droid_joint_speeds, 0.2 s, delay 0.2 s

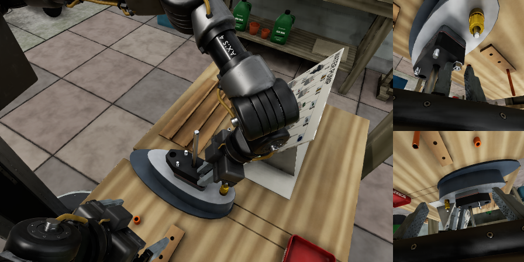R joints 88 27 -97 119 -48 -16 102, 469 -9 992, 17 56 -81, -96 29 0, 110. L joints 95 9 -125 59 -73 48 -22, 545 157 944, -44 -16 -88, 34 -94 0, 22. Torso joints 785. Base. Camera 602 -128 1468, -18 61 -77, 94 34 5

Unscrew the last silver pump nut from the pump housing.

[0.00, -0.01, 0.00, 0.00, 0.00, 0.00, 0.00, 0.00, 0.08, -0.34, -0.52, -0.16, 0.06, 0.32, -0.69, 0.80, 0.000, 0.000, 0.000, 0.00]
